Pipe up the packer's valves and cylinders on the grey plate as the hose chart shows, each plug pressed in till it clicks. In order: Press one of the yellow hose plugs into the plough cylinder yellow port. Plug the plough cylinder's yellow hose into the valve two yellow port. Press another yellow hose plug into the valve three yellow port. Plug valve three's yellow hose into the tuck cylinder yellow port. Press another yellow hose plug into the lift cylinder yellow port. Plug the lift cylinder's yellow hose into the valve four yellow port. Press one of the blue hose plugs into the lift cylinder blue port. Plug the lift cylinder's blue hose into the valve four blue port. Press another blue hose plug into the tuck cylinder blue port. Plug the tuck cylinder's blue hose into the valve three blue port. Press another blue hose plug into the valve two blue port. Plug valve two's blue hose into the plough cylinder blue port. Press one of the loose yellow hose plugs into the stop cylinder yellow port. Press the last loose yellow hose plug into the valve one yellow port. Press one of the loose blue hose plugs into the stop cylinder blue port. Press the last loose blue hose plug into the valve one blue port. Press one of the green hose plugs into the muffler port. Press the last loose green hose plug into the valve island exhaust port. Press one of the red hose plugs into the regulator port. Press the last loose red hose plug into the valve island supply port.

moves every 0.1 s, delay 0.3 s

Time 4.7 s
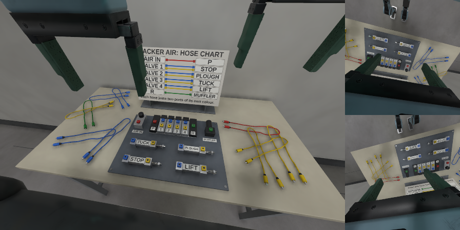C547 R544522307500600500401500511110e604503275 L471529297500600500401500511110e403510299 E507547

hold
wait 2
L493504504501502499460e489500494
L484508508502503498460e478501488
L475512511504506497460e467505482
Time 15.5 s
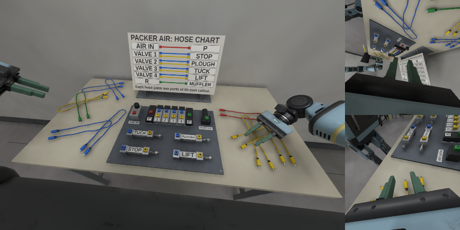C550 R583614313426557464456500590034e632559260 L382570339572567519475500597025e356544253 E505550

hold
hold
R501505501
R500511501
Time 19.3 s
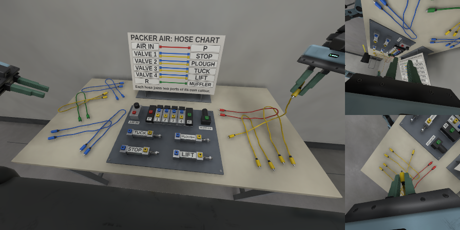C550 R605562332483597481424500565013e627527268 L382570339572567519475500597025e356544253 E505550

R505462506513491491500
R504461506514491491500
R504460506515491492500
R504461506514491493500e500486489
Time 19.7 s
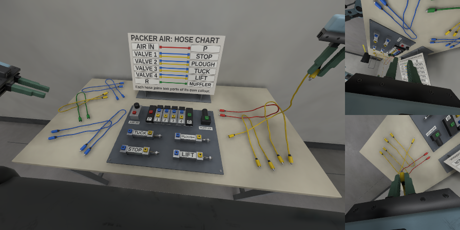C550 R608546335499600499416500554013e626518265 L382570339572567519475500597025e357544253 E505550

R504459507515491493500e499485490
R503459507515491494500e499486491
R503456507515491495500e499489492
R503455506515491495500e499492495
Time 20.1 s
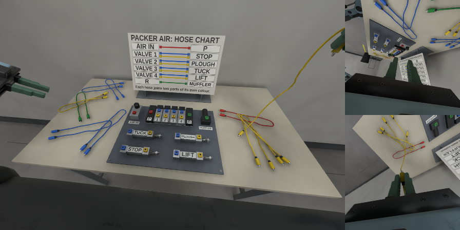C550 R610526338511596524409500540013e626510260 L382570339572567519475500597025e356544253 E505550

R503454507516491495500e498491496
R503451508516491495500e497490494
R503449507516491496500e495487495
R502446506515491497500
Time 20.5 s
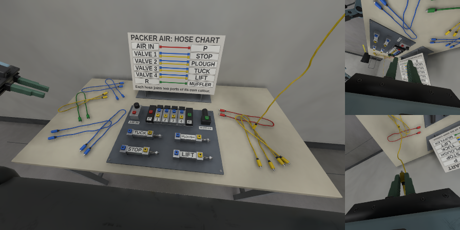C550 R611509340513589544404500529013e625506258 L382570339572567519475500597025e356544253 E505550

R502451505513493498500
R502457505511494499500
R502465504508496499500
R501474503506497499500
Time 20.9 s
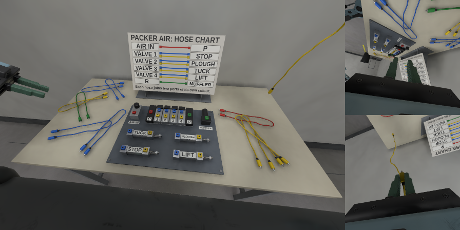C550 R612486343510575565401500515013e622501256 L382570339572567519475500597025e356544253 E505550

R500481503504498499500
R501487501503499500500
R500494501
R501498500
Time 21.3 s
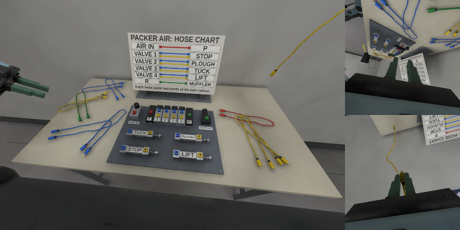C550 R613471345506566575400500508013e618495258 L382570339572567519475500597025e356544253 E505550

hold
R500500500
hold
hold
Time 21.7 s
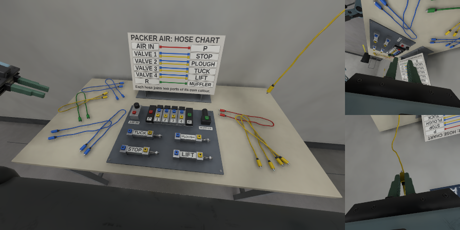C550 R613467346505564576400500507013e616494258 L382570339572567519475500597025e356544253 E505550

hold
hold
hold
hold
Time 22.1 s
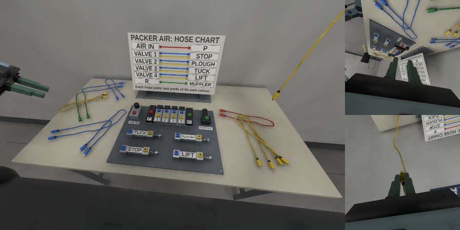C550 R613467346505564576400500507013e616494258 L382570339572567519475500597025e356544253 E505550

hold
hold
hold
hold
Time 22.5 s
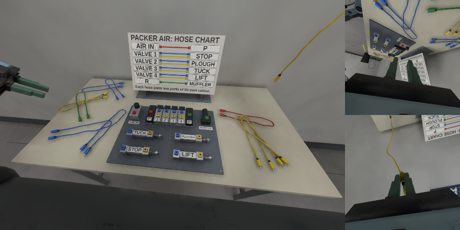C550 R613467346505564576400500507013e616494258 L382570339572567519475500597025e356544253 E505550

hold
hold
hold
hold
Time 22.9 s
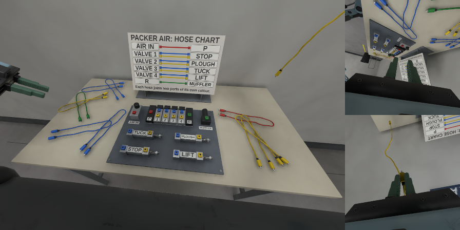C550 R613467346505564576400500507013e616494258 L382570339572567519475500597025e356544253 E505550

hold
hold
hold
hold
